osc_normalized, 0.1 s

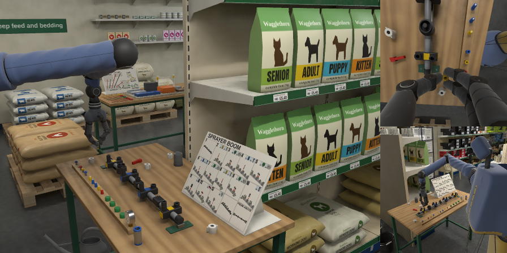R 606 -443 1015, 0 1 -100, -73 69 1, 1, tips 0 -13 176, 15 10 178, -15 10 178. Base. Camera -947 -1317 1584, 93 23 -28, 24 -97 -1

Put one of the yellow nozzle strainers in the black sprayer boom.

[0.011, -0.074, -0.001, 0.000, 0.000, 0.000, 1.00, 0.000, 0.000, 0.000, 0.000, 0.000, 0.000, 0.000, 0.000, 0.000, 0.000, 0.000, 0.000]
